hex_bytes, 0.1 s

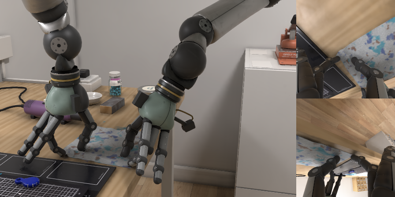R -40 348 689, -52 83 -18, 36 2 -93, 27, tips 0 -24 145, 23 98 133, 0 21 146, -23 102 130. L -173 347 730, 0 100 0, 82 0 57, 28, tips 0 24 145, 23 -101 131, 0 -22 146, -23 -102 129. Camera 366, 0 31 95, 100 1 0

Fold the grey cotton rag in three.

8007F2801800800800CBA8008177FB8008008008007EE804800800800800800800800800800C8D8008008008008008008008147F5800800800
